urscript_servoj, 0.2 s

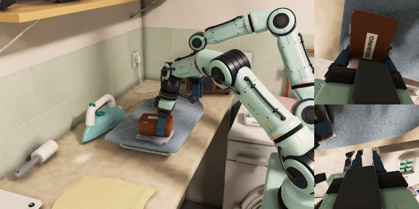R joints -6 12 -8 96 -20 69 4, 389 -264 182, 0 0 -100, 0 -100 0, 36. L joints -38 52 -6 68 -24 62 52, 476 -102 104, 17 2 -98, 13 -99 0, 84. Torso joints 337. Camera 64 986 654, 35 -86 -37, -93 -37 -1
servoj([-0.1080, 0.2109, -0.1415, 1.6678, -0.3418, 1.2024, 0.0726]) # right
rq_move(158) # right
servoj([-0.6697, 0.9060, -0.1004, 1.1950, -0.4158, 1.0821, 0.9021]) # left
rq_move(27) # left
set_torso([0.337])

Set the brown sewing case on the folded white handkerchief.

servoj([-0.6698, 0.9072, -0.1017, 1.2001, -0.4173, 1.0748, 0.9047]) # left
rq_move(93) # left
